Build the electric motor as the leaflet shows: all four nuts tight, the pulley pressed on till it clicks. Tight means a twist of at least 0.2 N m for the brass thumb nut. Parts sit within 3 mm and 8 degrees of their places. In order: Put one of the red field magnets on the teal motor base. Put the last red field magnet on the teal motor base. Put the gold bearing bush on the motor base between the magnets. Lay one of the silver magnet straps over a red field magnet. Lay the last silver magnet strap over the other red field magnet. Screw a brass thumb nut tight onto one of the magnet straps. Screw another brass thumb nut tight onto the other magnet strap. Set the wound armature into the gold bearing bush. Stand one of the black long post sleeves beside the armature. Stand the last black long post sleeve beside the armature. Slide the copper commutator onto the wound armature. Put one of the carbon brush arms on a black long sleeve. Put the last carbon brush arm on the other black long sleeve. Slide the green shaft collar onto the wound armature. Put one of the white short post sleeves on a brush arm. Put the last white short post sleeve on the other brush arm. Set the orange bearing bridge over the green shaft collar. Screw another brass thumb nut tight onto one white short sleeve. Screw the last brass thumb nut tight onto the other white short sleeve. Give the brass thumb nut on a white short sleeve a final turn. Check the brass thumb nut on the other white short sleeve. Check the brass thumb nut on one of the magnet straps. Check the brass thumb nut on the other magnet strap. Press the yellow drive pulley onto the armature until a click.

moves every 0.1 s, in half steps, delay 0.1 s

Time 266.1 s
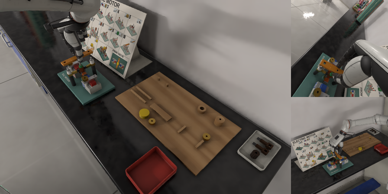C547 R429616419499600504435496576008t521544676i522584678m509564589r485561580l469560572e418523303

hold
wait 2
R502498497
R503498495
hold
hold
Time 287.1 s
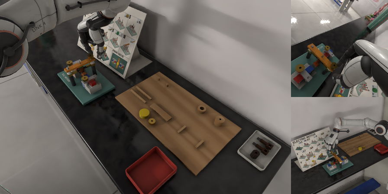C547 R444622432498600501418498557014t521541676i522592678m509561605r486557593l469555584e431545324

R451496476i500501500
R464498456
R480498445t508506500
R499498450t509511499
R527498469t504507499
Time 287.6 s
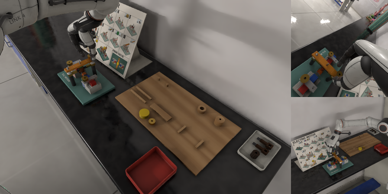C547 R435621426499600502418499557018t519537677i522591678m509562605r486557593l469555584e425535318

R548500492t500501500
R546500520
R536500540i499500500
R523498550t499499500i499495499
R500498545i499492499
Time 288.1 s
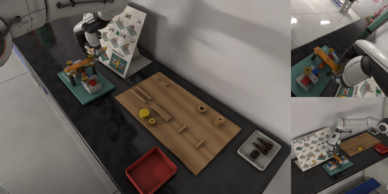C547 R443621427498600501417498556016t522542677i522598679m509562605r486557593l469555584e429540320

R469496526
R454496502i500499500
R454496475
R462496455i500501500
R478498446t508506500
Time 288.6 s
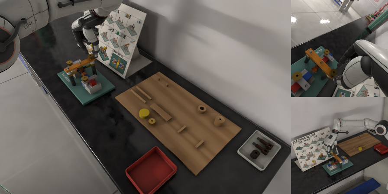C547 R438621432500600501418499557019t514536677i522591678m509561605r486557593l469555584e427541322

R499498450t510510499
R528500471
R546500494t500501500
R548500518
R537498538t498499500
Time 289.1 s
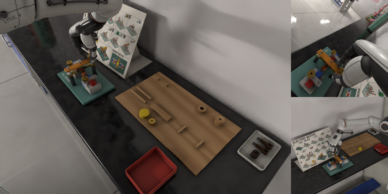C547 R440621423499600502418498557013t523543677i522592678m509562605r486557593l469555584e427535316

R524500548t499499500i499494499
R503500544i500491499
R491498525i500496499
Ri500499500
R499496497i500501500
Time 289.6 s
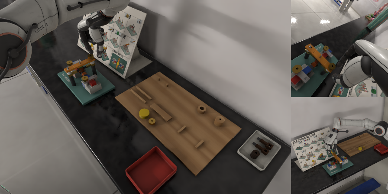C547 R443621433499600501418498557013t522541677i522590678m509561605r486557593l469555584e431546325

hold
hold
hold
R498498499
hold
hold
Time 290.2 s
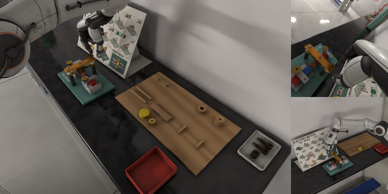C547 R443621434499600501418498557014t522541677i522591678m509562605r486557593l469555584e430546325

hold
R479498496
R458496492
R454496475
R464496456
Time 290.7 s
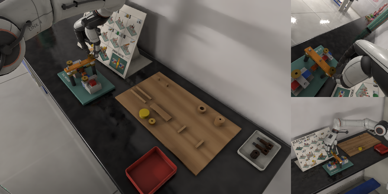C547 R439621433499600501418498557016t519539677i522591678m509562605r486557593l469555584e428543324

R478498446t509507499
R499498450t511511499
R528498471t505508499
R548500492t500501500
R548500518t498499500
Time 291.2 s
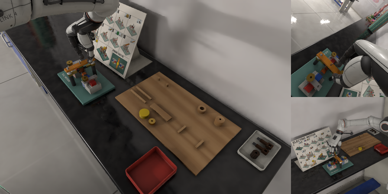C547 R437621423499600502418498557012t524543676i522591678m509562605r486557593l469555584e425534315

R537498538t498498500
R524500548
R498500544t499499500i500492498
R469496526
R456494503i500499500
